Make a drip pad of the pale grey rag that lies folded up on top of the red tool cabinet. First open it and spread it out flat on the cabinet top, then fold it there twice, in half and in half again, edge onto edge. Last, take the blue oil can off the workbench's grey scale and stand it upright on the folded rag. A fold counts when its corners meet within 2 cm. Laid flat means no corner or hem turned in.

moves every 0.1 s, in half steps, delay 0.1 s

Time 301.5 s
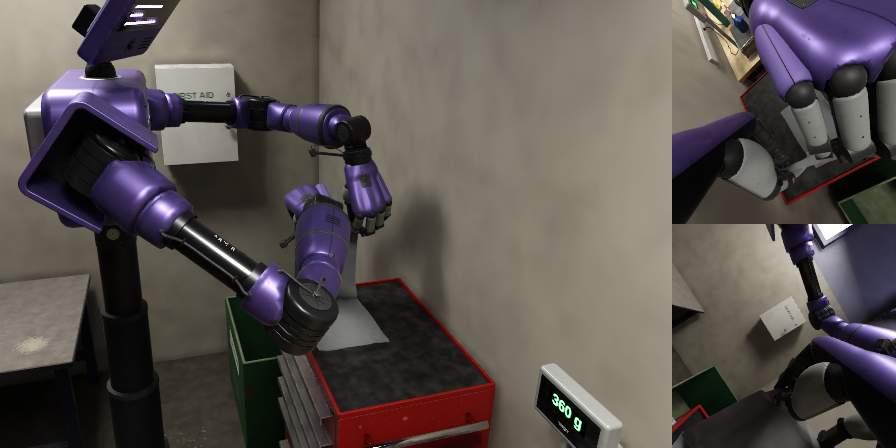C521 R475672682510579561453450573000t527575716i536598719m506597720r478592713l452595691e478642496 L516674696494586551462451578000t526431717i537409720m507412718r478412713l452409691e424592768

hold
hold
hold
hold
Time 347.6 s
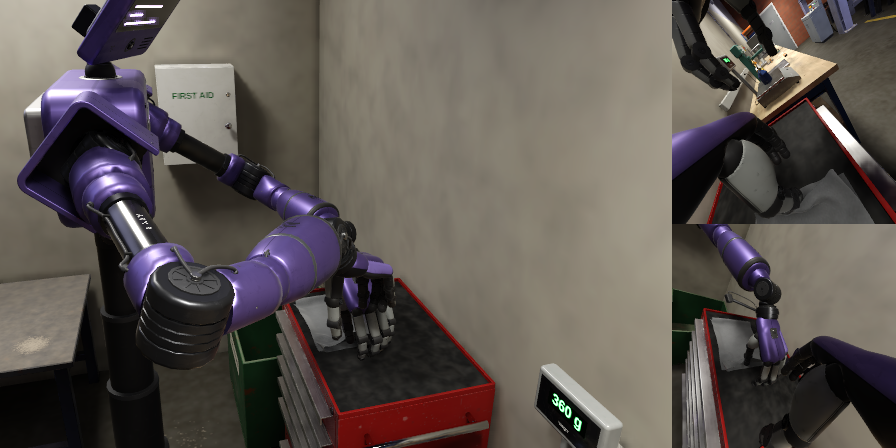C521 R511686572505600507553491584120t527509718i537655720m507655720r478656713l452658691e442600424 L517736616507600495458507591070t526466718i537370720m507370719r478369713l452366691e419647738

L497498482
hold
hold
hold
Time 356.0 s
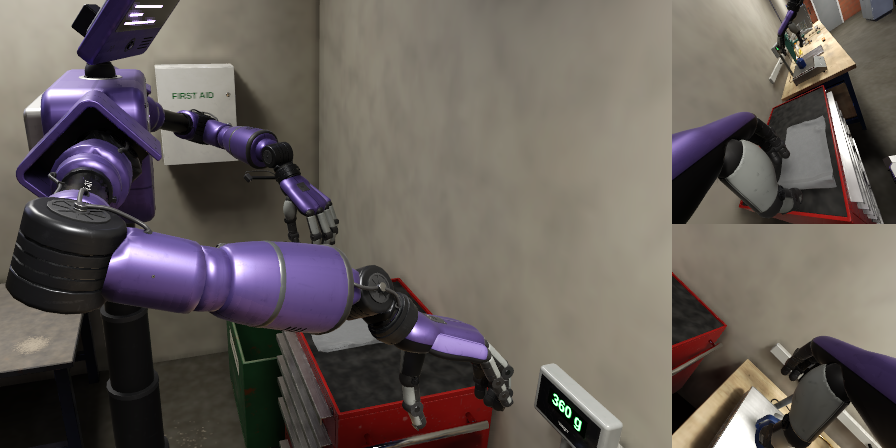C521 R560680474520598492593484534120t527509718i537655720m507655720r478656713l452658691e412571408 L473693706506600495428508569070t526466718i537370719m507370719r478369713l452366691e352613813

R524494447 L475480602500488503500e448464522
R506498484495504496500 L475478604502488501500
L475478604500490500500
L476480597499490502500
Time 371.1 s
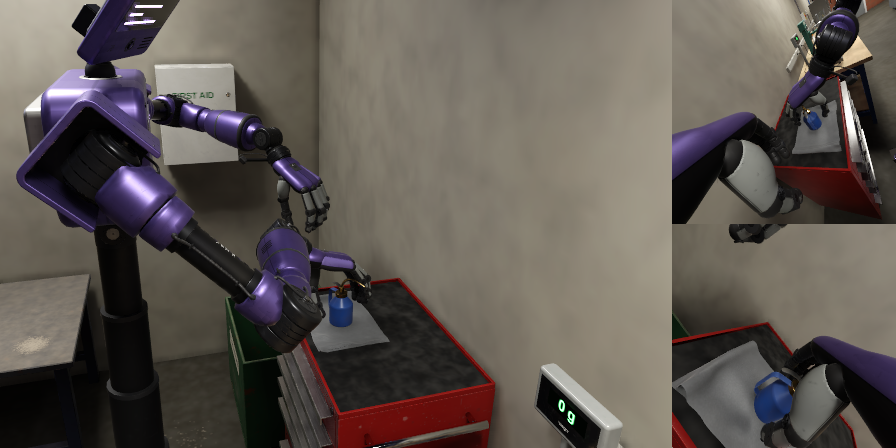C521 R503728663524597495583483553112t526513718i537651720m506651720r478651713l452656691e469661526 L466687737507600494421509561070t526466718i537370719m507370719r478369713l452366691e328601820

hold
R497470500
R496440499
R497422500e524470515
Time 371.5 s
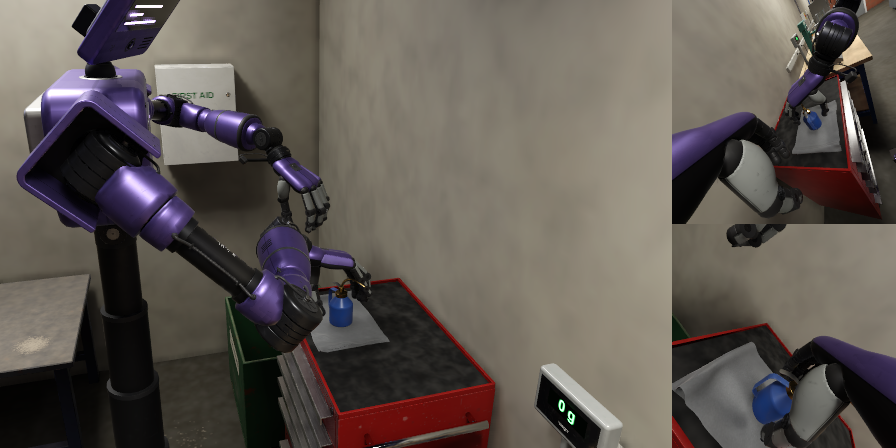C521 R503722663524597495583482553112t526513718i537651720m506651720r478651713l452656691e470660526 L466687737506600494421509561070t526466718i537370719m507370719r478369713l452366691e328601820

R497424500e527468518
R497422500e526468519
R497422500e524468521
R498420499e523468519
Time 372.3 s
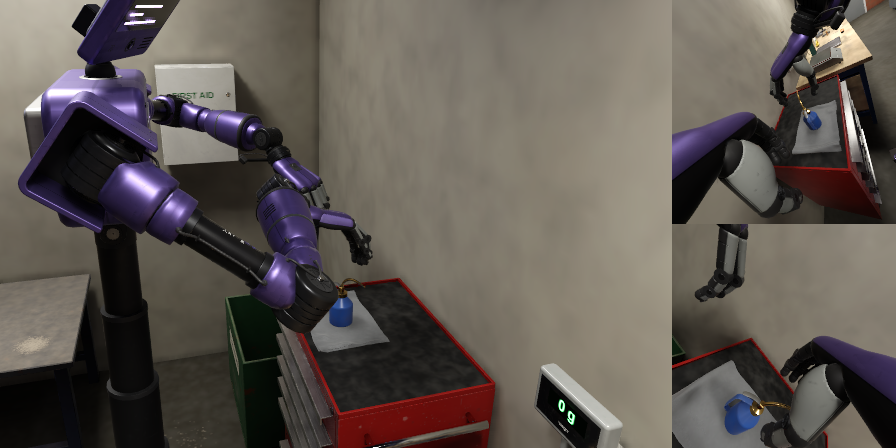C521 R501688659524597496583482553112t526513718i537651720m506651720r478652713l452656691e479648527 L466687737506600494421509561070t526466718i537370719m507370719r478369713l452366691e328601820

R464428434e516476469
R461432428e514476468
R462432427e514474470
R463430429e515472473
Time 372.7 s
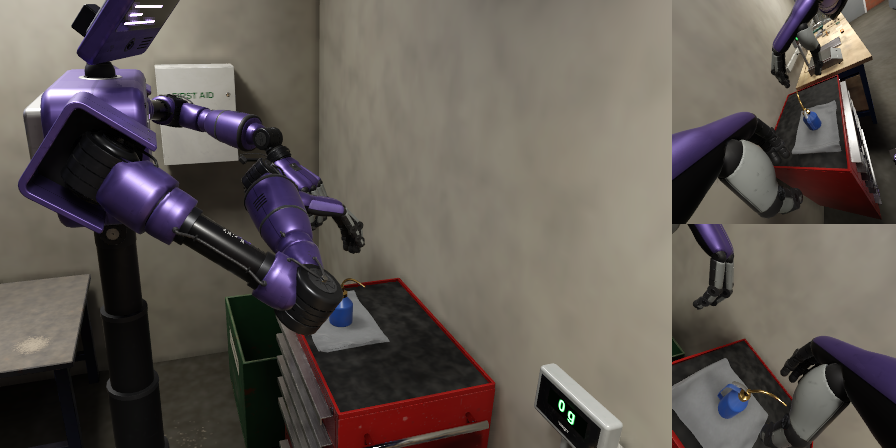C521 R493673644525597498582480553112t526513718i537651720m506651720r478652713l452656691e481644518 L466687737506600494421509561070t526466718i537370719m507370719r478369713l452366691e328601820

R464436434e514472480
R478460458
hold
hold
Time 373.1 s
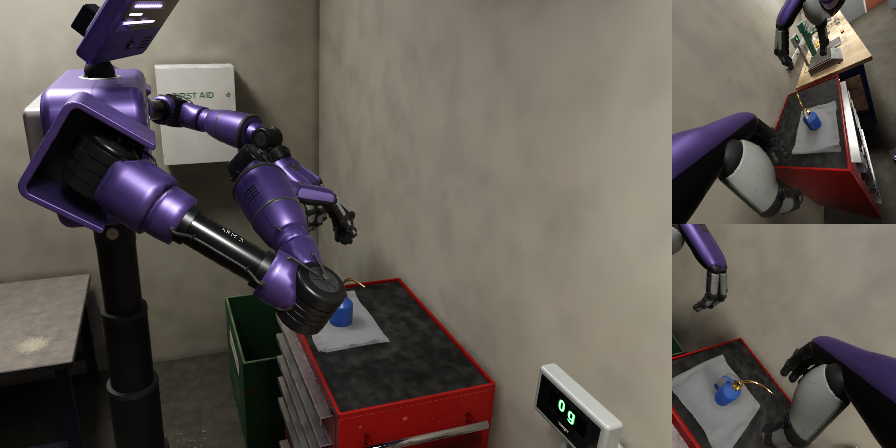C521 R488664635525597497583480553112t526513718i537651720m507651720r478652713l452656691e483641514 L466687736507600494421509561070t526466718i537370719m507370719r478369713l452366691e328601820

hold
R496498499
hold
R494496495
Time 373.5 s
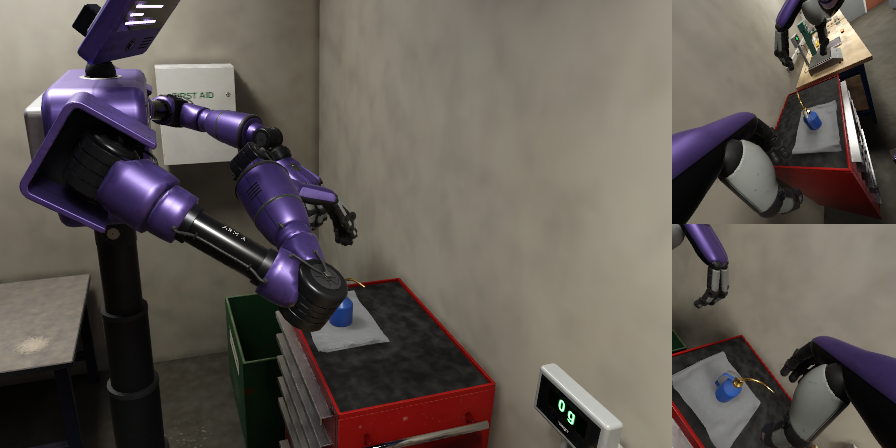C521 R488664635524597495583483553112t526513718i537651720m507651720r478652713l452656691e483641516 L466687737506600494421509561070t526466718i537370719m507370719r478369713l452366691e328601820

R494496498
R494498498
hold
hold
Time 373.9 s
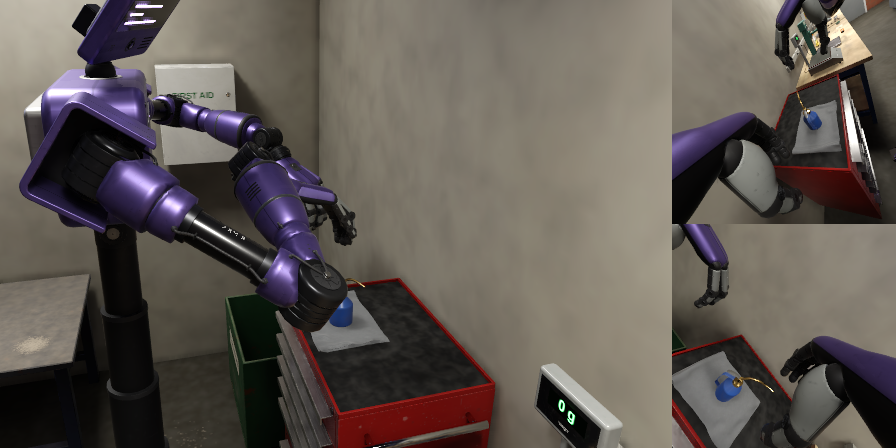C521 R488664635524597495583483553112t526513718i537651720m507651720r478652713l452656691e483641515 L466687737506600494421509561070t526466718i537370719m507370719r478369713l452366691e328601820

hold
hold
hold
hold
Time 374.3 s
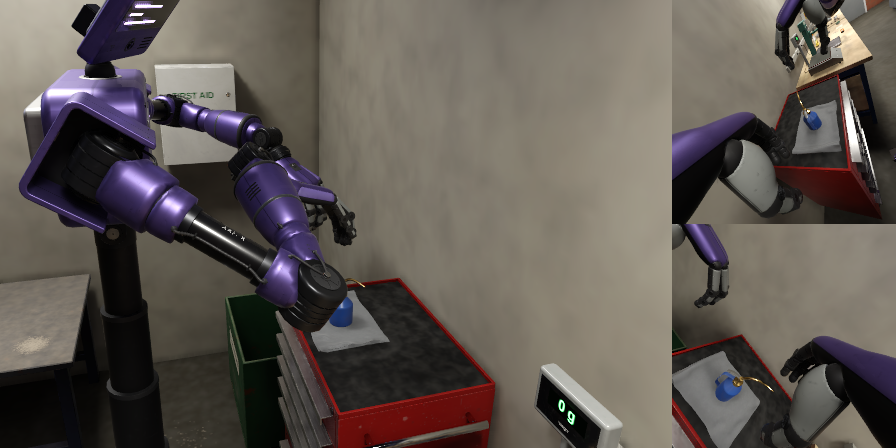C521 R488664635524597495583483553112t526513718i537651720m507651720r478652713l452656691e483641515 L466687737507600494421509561070t526466718i537370719m507370719r478369713l452366691e328601820

hold
hold
hold
hold
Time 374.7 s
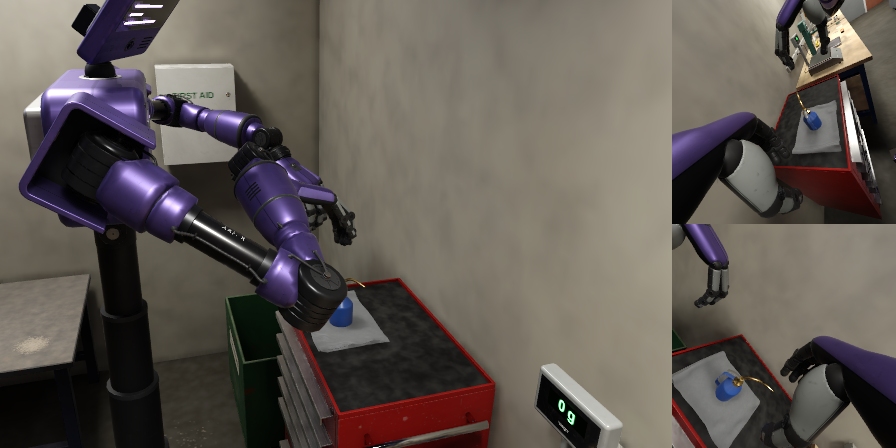C521 R488664634524597495583483553112t526513718i537651720m507651720r478652713l452656691e483641515 L466687737507600494421509561070t526466718i537370719m507370719r478369713l452366691e328601820

hold
hold
hold
hold
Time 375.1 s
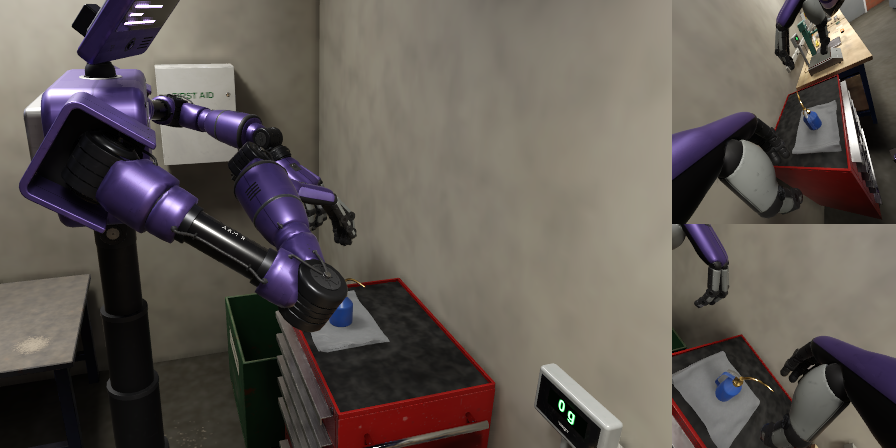C521 R488664634524597495583483553112t526513718i537651720m507651720r478652713l452656691e483641515 L466687737507600494421509561070t526466718i537370719m507370719r478369713l452366691e328601820

done
